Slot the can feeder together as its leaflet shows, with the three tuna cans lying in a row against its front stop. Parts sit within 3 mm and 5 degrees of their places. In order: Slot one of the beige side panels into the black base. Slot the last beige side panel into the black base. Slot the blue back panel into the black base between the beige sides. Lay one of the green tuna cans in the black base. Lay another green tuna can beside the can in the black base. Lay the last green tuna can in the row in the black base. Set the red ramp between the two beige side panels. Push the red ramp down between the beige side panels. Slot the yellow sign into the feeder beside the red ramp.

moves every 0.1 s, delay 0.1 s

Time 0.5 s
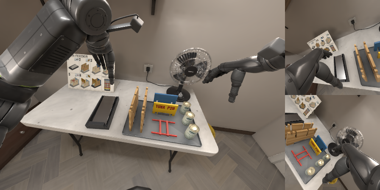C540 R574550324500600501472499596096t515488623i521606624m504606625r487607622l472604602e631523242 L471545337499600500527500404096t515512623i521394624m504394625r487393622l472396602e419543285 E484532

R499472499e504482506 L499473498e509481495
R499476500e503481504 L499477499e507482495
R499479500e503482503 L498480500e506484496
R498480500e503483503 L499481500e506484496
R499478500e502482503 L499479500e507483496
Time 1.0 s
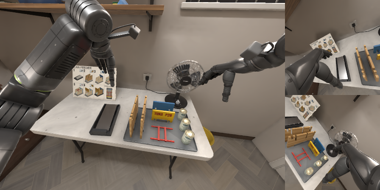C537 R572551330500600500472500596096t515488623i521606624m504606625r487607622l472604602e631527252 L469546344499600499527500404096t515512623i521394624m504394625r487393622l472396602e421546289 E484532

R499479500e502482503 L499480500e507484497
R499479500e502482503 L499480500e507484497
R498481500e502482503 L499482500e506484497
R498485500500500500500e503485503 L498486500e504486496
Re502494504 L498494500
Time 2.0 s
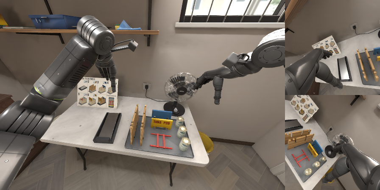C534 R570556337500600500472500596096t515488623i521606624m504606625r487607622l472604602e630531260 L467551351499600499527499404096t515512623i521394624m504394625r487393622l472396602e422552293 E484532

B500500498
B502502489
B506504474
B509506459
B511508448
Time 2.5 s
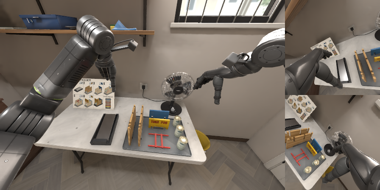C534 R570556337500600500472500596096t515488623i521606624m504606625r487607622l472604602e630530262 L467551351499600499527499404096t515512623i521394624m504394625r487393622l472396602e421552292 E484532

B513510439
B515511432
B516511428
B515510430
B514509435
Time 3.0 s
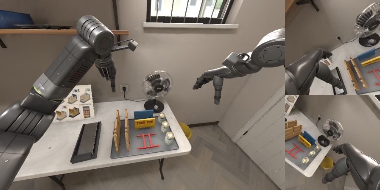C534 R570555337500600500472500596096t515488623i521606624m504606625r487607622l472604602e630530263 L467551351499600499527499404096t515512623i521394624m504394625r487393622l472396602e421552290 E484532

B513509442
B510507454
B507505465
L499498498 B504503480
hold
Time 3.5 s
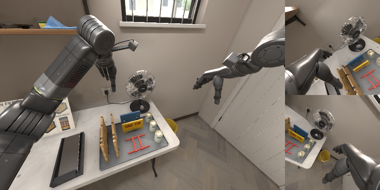C534 R570556337500600500472500596096t515488623i521606624m504606625r487607622l472604602e631531261 L467551351499600499527499404096t515512623i521394624m504394625r487393622l472396602e422551292 E484532

hold
hold
hold
hold
E505502
E526508
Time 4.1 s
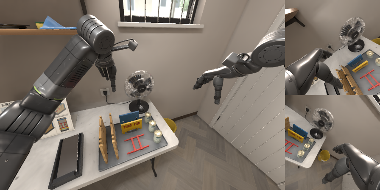C534 R570556337500600500472500596096t515488623i521606624m504606625r487607622l472604602e630530260 L467551351499600499527499404096t515512623i521394624m504394625r487393622l472396602e422551293 E484532

E558518
E589528
E607534
E606534
E585527
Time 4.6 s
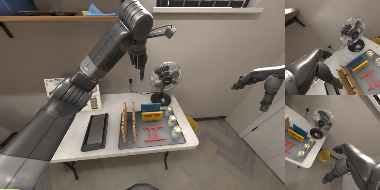C540 R602553310500600500504500600096t515488623i521606624m504606625r487607622l472604602e634528219 L508549356499600499495499400096t515512623i521394624m504394625r487393622l472396602e447549316 E503538

E552516
hold
hold
hold
hold
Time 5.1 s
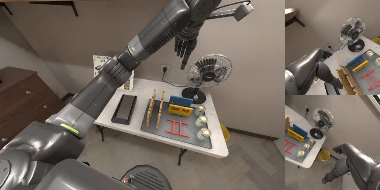C545 R621552278500600500533500594096t515488623i521606624m504606625r487607622l472604602e625526181 L545547350499600499466499406096t515512623i521394624m504394625r487393622l472396602e475547329 E520543

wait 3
Lr500502501
Li501500500m501500500r500525500l501510505
Li502500500m502500500r501555484l504540505
Lr502560458l507562484
Li502500500r502539446l506553457
Ll503526456
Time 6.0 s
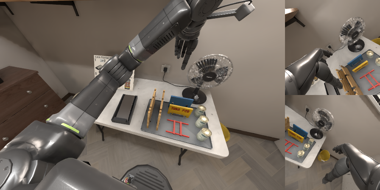C545 R621552278500600500533500594096t515488623i521606624m504606625r487607622l472604602e625526181 L546547350499600499466499406096t515512623i523395624m506394625r488447606l476436607e475547329 E520543

Ll500503472
Lr501500496l500500493
Ll501500498
Rr500498500 Lr500500499l501500498
Ri501500500m501500500r500475500l501490505
Ri502500500m502500500r501445484l504460505 Ll500499498
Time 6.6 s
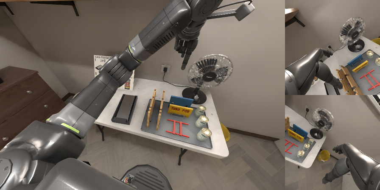C545 R621552278500600500533500594096t515488623i521606624m504606625r487606622l472604602e625526181 L546547350499600499466499406096t515512623i524395624m506394625r490460567l479462562e475547329 E520543

Rr502440459l507438484
Ri502500500r502461446l506447457
Rr502486464l503474456
Rr501498487l500497472
Rr500500498l500500493
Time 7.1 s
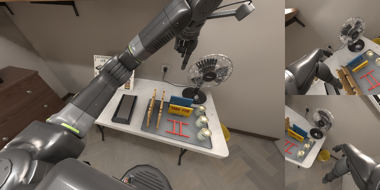C545 R621552278500600500533500594096t515488623i524605624m506606625r490540571l479538570e625526181 L546547350499600499466499406096t515512623i524395624m506394625r490460566l479461560e475547329 E520543

R498500500t500503501i500494501m500497500r500501496l501501496 L498501500501501500500t500497501i500506501m500503500
R497505502t500509501i500488501m500491500 L494508500503507501500t500491501i500512501m500509500e488504504
R496512505t500511501i500486501m500488500r500500497 L490517500506514503500t500488501i500514501m500512500e473505508
R494520508500499500500t500512500i500489500m500488500l500500499 L485525502509520504500t500489500i500512500m500512500e460507510
R492526510t500509500i500496500m500495500 L483531502510525504500t500489500i500511500m500512500e456515509
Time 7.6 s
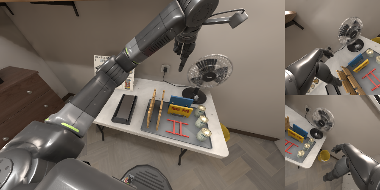C545 R621554279500600500533500594085t515496624i524594626m506598625r490540567l479539560e625527181 L544550350497600504457502410085t515504624i524406626m506402625r490460566l479461560e470549331 E520543

R492529511500498500500i500498500m500495500 L481534502510527504500t500487500i500511500m500512500
R493531512t500505500i500498500 L481534501511527505500t500486500i500511500m500512500
R493531512t500510500i500495500m500495500r500500498l500500498 L481533501511527505500t500488500i500512500m500512500
R493530512500499500500t500501500i500501500m501499500r500501500l501500500 L481533501511527505500t500489500i500512500m500512500e461531496
R492530512t500498500i500501500m501499500r500500501l500500501 L480534501511528504500t500491500i500506500m500511500e460531493
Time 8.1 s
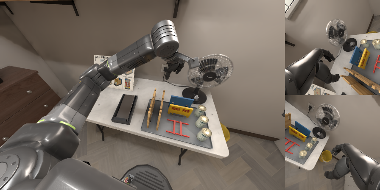C545 R618569284500600500531500595066t515507624i524587626m506589625r490540566l479539559e628531185 L536567351495597525421512439049t515486624i524423626m506420625r490460566l479461560e449559333 E520543

R492531512500498500500r500500501l500500501 L480534502511527504500t500492500i500504500m500505500
R492531512 L480535502511527505500t500497500m500504500
R493531512501499499500 L480535502511527505500t500501500m501500500
R493530511501499499500 L480535502512528505500t500496499i500504499m500504499r500500499l500500499
R493529511 L480534502512528504500t500498500i500501500m500501500r501500500l501500500
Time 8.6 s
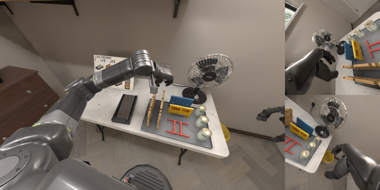C545 R615585290500600499529501596067t515506624i524588626m507589625r490540566l479539560e631530192 L527584353504590544402511485031t515477624i524431626m506431625r490460566l479461560e429572328 E520543

R493526510500499500500 L480534503511527504500t500495499i500502499m500502499r500500499l500500499
R493523509500498500500 L481535503510525505500t500500501i500498500m500499500r500500501l501500500
R495519507 L483536502509522504500t500501500
R496516506 L487536502507517503500
R497511504 L492529501504510502500
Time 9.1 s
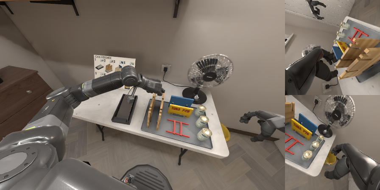C545 R612598295500600499527501596068t515506624i524588626m507589625r490540566l479539560e632527201 L519602355520581555405502531027t515474624i524432625m506432625r490460566l479461559e413577320 E520543

R497507503 L497519500
L499509500
hold
hold
L499499499
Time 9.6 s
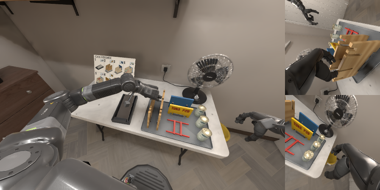C545 R611602297500600500527500596068t515506624i524588626m507589625r490540566l479539560e632527204 L517611355523579556408499539028t515475624i524432625m506432625r490460566l479461559e411580318 E520543

hold
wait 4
R499498499 L498507499
L498516498501500499500
L498521498
L498521499
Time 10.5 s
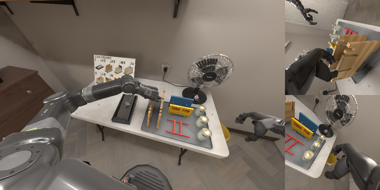C545 R611602296500600500527500596068t515506624i524588626m507589625r490540566l479539560e632527204 L516614355523579557408499539028t515475624i524432625m506432625r490460566l479461559e410581317 E520543

L499520500
L500520500
L500517500
L500513499
L499507500
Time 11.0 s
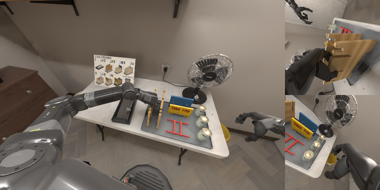C545 R611602296500600500527500596068t515506624i524588626m507589625r490540566l479539560e632527204 L516624355524579557408500539028t515475624i524432625m506432625r490460566l479461559e410585315 E520543

hold
hold
hold
Lt501488500i498506500m498506501
hold
Lt501489500i498506500m498506501
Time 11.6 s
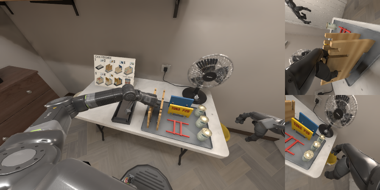C545 R611602296500600500527500596068t515506624i524588626m507589625r490540566l479539560e632527204 L516626355524579557408500539026t515473624i523432625m506432625r490460566l479461559e410586315 E520543

Lt500494500i499506500m499507500
Lt500498500i499506500m500507499
Lt499497500i499506500
Lt499494499i499506500m501507498
Lt499491498i500506500m501509498
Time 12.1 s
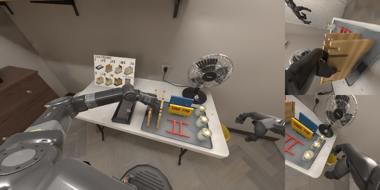C545 R611602296500600500527500596068t515506624i524588626m507589625r490540566l479539560e632527204 L516626355524579557408500539009t516465625i521440626m504442626r490460566l479461559e410586315 E520543

Lt500488497i500507499
L500500500t499487496i500509498m500510497
Lm500509495
hold
hold
L500492501
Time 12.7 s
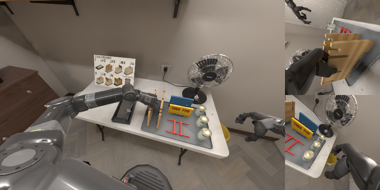C545 R611602296500600500527500596068t515506624i524588626m507589625r490540566l479539560e632527204 L516626355524579557408500539007t515466626i521443627m504445626r490460566l479461559e410586315 E520543

L500484501499500501500
L500476502
L499472501
L495464501
L488459502e490479502
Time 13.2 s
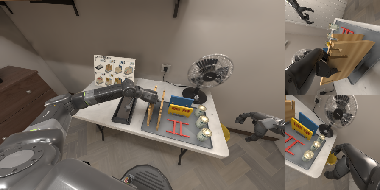C546 R611602296500600500527500596068t515506624i524588626m507589625r490540566l479539560e632527203 L516619355523580556408499539007t516466626i522443627m504445626r490460566l479461559e411583316 E520543

L472470506500499500500e478479494
L457486509500498500500e467482484
L449498511500498500500e462485477
L447500512500498500500
L448501512499498500500
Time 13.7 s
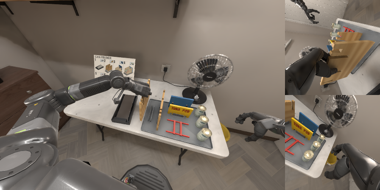C545 R611602296500600500527500596068t515506624i524588626m507589625r490540566l479539560e632527204 L501608359522579557407499537007t516466626i522443627m504445626r490460566l479461559e399574312 E520543

L448501512499498500500
L448500512500498500500
L447500512500498500500
L447501512500497500500
L450501512
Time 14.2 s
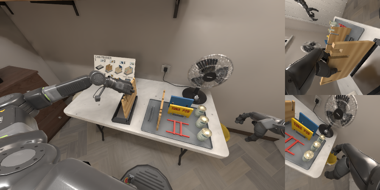C545 R611602297500600500527500596068t515506624i524588626m507589625r490540566l479539560e632527204 L475609365520580557406500534007t516466626i522443627m504445626r490460566l479461559e385566299 E520543

L455500510499498501500
L461499509
R501500500 L472499506500499501500
L481500504500499500500
L491499502
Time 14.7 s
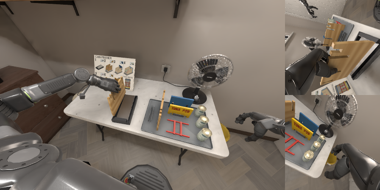C545 R611602297500600500527500596068t515506624i524588626m507589625r490540566l479539560e633527204 L454609370518580557405500531007t516466626i522443627m504445626r490460566l479461559e379560291 E520543

L497499501
hold
hold
hold
hold
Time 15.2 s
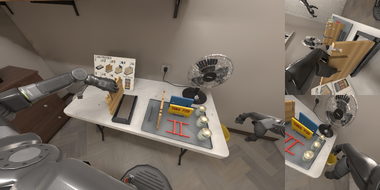C545 R611602297500600500527500596068t515506624i524588626m507589625r490540566l479539560e632527204 L451609370518580557405500530007t516466626i522443627m504445626r490460566l479461559e378560290 E520543

hold
L502498499
hold
hold
hold
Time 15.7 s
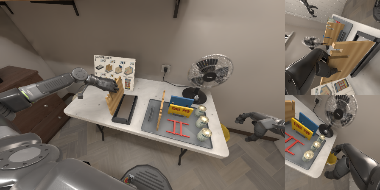C545 R611602297500600500527500596068t515506624i524588626m507589625r490540566l479539560e632527204 L451609370518580557405500530007t516466626i522443627m504445626r490460566l479461559e378560290 E520543

L500504499500499502500
L500509498499498503500
L501510498499498503500
L501506499499499502500
L500503499
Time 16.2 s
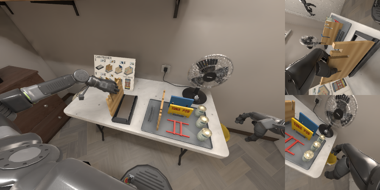C545 R611602297500600500527500596068t515506624i524588626m507589625r490540566l479539560e632527204 L451613370514581556404497529007t516466626i522443627m504445626r490460566l479461559e379561291 E520543

L500500499
hold
hold
hold
L500500500500499501500
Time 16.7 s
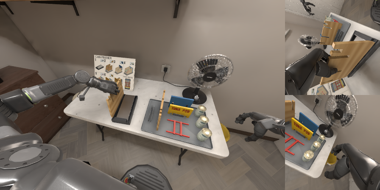C545 R611602297500600500527500596068t515506624i524588626m507589625r490540566l479539560e632527204 L451614370514582556404497528007t516466626i522443627m504445626r490460566l479461559e379561291 E520543

L500502500
L501504500499500500500
L502505500498500500500
L505505500498501500500
L508504501498501501500
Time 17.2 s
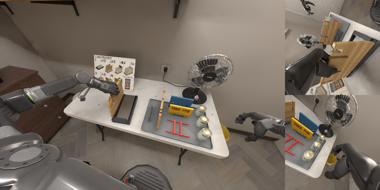C545 R611602297500600500527500596068t515506624i524588626m507589625r490540566l479539560e632527204 L451616370513583555404496528007t516466626i522443627m504445626r490460566l479461559e379562292 E520543

L506503502498501501500
L503503503498500501500
L501502506499499500500
L501501508501499500500
L500503503504499499500
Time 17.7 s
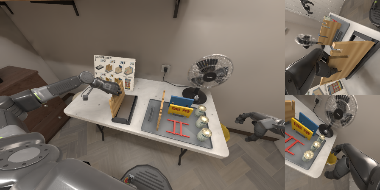C545 R611602297500600500527500596068t515506624i524588626m507589625r490540566l479539560e632527204 L454618371512585552404496528007t516466626i522443627m504445626r490460566l479461559e381565294 E520543

L500507495506500499500
L499510492505500499500
L499510494
L499509496
L500507497
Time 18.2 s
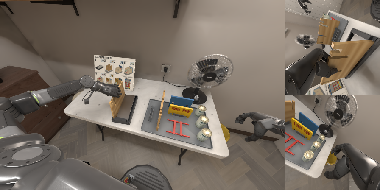C545 R611602297500600500527500596068t515506624i524588626m507589625r490540566l479539560e632527204 L453622371513581557404496528007t516466626i522443627m504445626r490460566l479461559e380565293 E520543

hold
hold
hold
Lt498496499i500505499m500499500
Lt499499500i500502500m500499500
Lt500501500i500499500
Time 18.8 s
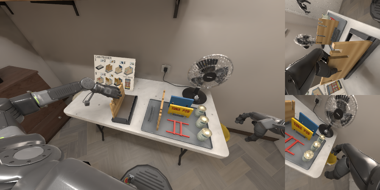C545 R611602297500600500527500596068t515506624i524588626m507589625r490540566l479539560e632527204 L453624370513581557404496528008t515467626i522443627m504444626r490460566l479461559e380565292 E520543

L500497500i499498500
L500485500t500501500i499497500m500499500
L501471500t500501499i500495500m500497500
L507458499t500504499i500491499m500494500
L516456496t500507498i501484498m501489500
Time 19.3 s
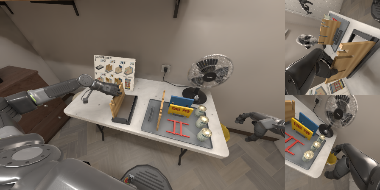C545 R611602297500600500527500596068t515506624i524588626m507589625r490540566l479539560e632527204 L454617370513581557404496528012t516470626i521443627m504442626r490460566l479461559e380563292 E520543

L532468492500502500500i502487498m501490500e506498511
L547485488t500503500i502493499m502494500e513507519
L555495486500502499500i502500500
L557498486500502499500t500499500
L556499486500503499500
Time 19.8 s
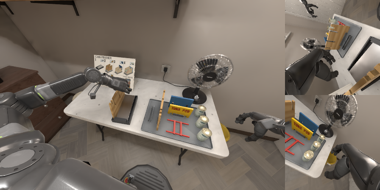C545 R611602297500600500527500596068t515506624i524588626m507589625r490540566l479539560e632527204 L474606365515581557405497530030t515476625i523430626m506432626r490460566l479461559e384564298 E520543

L556498486500503499500i500501500
L557497485501503498500
L557497486
L556497486501502499500
L555498486500503499500
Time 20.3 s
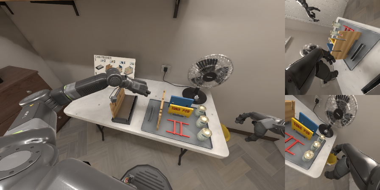C545 R611602297500600500527500596068t515506624i524588626m507589625r490540566l479539560e632527204 L502605358519580557406498534028t515475624i523432626m506432626r490460566l479461559e399574312 E520543

L555498485500503499500e543510523
L553499485500502499500
L545505487501502499500
L536513490
L520517494
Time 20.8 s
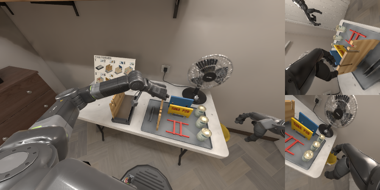C545 R611602297500600500527500596068t515506624i524588626m507589625r490540566l479539560e632527204 L528607351522580556407499538028t515475624i523432626m506432626r490460566l479461559e420580323 E520543

L508516497
L500510499
L499503500
hold
hold
hold
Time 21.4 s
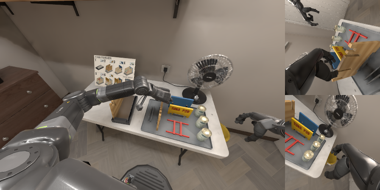C545 R611602297500600500527500596068t515506624i524588626m507589625r490540566l479539560e632527204 L532612351522580556408499538028t515475624i523432626m506432626r490460566l479461559e425584323 E520543

hold
L497499500
hold
hold
hold
L500509499500501499500
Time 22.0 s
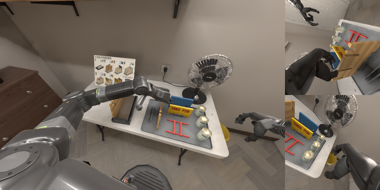C545 R611602297500600500527500596068t515506624i524588626m507589625r490540566l479539560e632527204 L532612351522580556408499538028t515475624i523432626m506432626r490460566l479461559e424584323 E520543

L501519499
L501526499501501499500
L500525499
L499523499
L499518499
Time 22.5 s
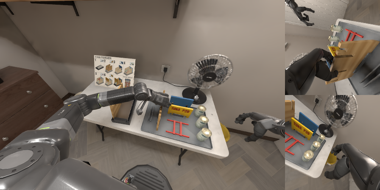C545 R611602297500600500527500596068t515506624i524588626m507589625r490540566l479539560e632527204 L532622350524579557408500539028t515475624i523432626m506432626r490460566l479461559e424588321 E520543

L499510500
hold
hold
hold
Lt501487500i498506500m498506501
hold
